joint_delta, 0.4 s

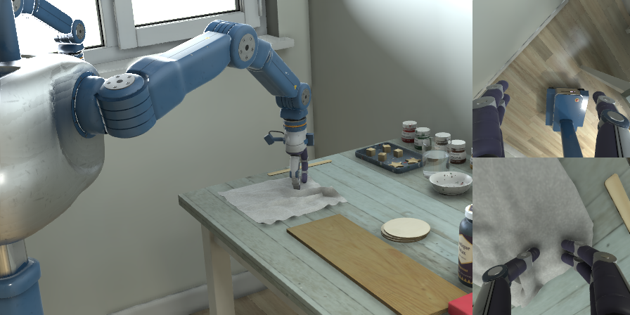R joints 106 19 55 -6 -48 -19, 650 -401 19, 2 0 -100, 100 8 2, 33, tips 0 -27 145, 12 23 146, -12 23 146. L joints 127 0 66 0 -60 90, 659 225 187, 0 0 -100, 0 -100 0, 126, tips 0 75 145, 12 -74 147, -12 -74 147. Torso joints 687. Camera -1117 -874 759, 88 32 -34, 31 -95 -8

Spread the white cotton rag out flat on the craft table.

R489498489504499498499t500503500i500499501m500500501 L497499496500498500500
